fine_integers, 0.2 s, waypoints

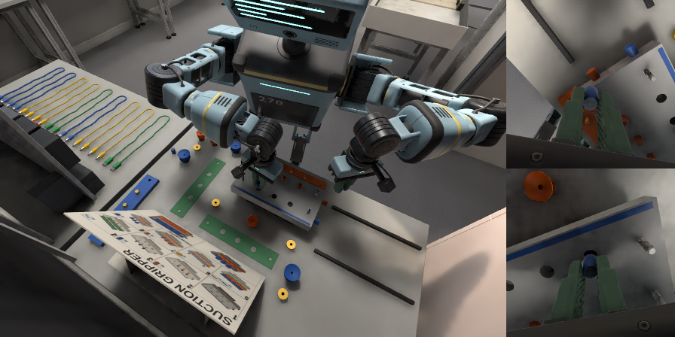R 464 8 111, 0 -1 -100, -33 -94 1, 14. L 442 238 175, 0 0 -100, 50 -87 0, 14. Base. Camera 841 85 729, -56 -15 -82, -30 95 3
46400,770,11086,30855,-5233,83,1441,44160,23791,17541,-30313,-8152,2,1440,0,0,0

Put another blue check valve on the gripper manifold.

46404,771,9987,30842,-5224,30,744,44167,23791,17544,-30315,-8154,1,742,-2,3,2
